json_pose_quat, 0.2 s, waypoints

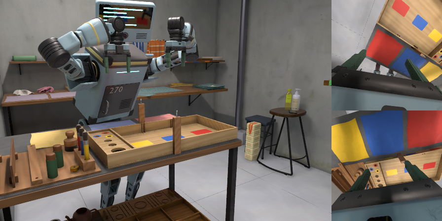R 347 -209 312, 3 -1 -100, 29 96 0, 97. L 469 82 331, 0 0 -100, 0 -100 0, 110. Base. Camera 1330 -958 377, -65 73 -21, 74 67 -1
{"right": {"position": [0.347, -0.209, 0.312], "rotation": [0.017, 0.144, 0.989, -0.004], "gripper": 0.097}, "left": {"position": [0.469, 0.082, 0.331], "rotation": [0.000, 1.000, 0.000, 0.000], "gripper": 0.110}, "base": [0.000, 0.000, 0.000]}

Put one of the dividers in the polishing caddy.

{"right": {"position": [0.359, -0.234, 0.307], "rotation": [0.023, 0.221, 0.975, -0.003], "gripper": 0.095}, "left": {"position": [0.469, 0.081, 0.331]}}
